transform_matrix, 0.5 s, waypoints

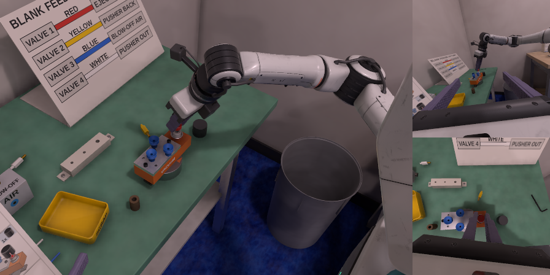R 591 -231 959, 44 -5 -90, -12 -99 0, 21. L 395 123 1045, 39 -92 -7, -92 -39 -3, 128. Camera 200 251 1602, 36 -57 -74, -80 -60 7
right matrix: 0.891 -0.118 0.438 0.591 -0.107 -0.993 -0.049 -0.231 0.441 -0.004 -0.898 0.959; gripper: 0.021
left matrix: -0.004 -0.921 0.389 0.395 -0.078 -0.388 -0.918 0.123 0.997 -0.034 -0.070 1.045; gripper: 0.128

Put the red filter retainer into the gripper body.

right matrix: 0.891 -0.118 0.438 0.592 -0.107 -0.993 -0.048 -0.231 0.441 -0.004 -0.898 0.951; gripper: 0.017
